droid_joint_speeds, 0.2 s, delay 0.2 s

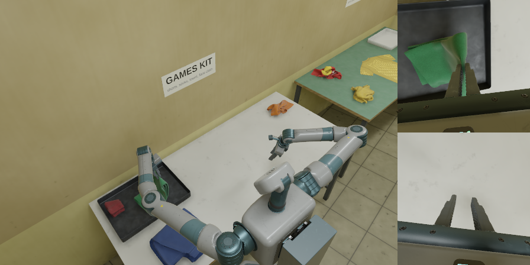R joints 35 95 -48 132 70 -62 15, 448 -482 170, 35 1 -94, 48 -86 17, 38. L joints 82 18 -78 47 86 -87 29, 802 165 163, 1 -18 -98, 2 -98 18, 9. Torso joints 753. Base. Camera -297 600 1625, 59 -41 -70, -62 -78 -6

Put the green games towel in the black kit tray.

[0.00, 0.00, 0.00, 0.00, 0.00, 0.00, 0.00, 0.71, -0.11, -0.12, 0.00, -0.12, -0.08, 0.14, 0.07, 0.95, 0.000, 0.000, 0.000, 0.00]
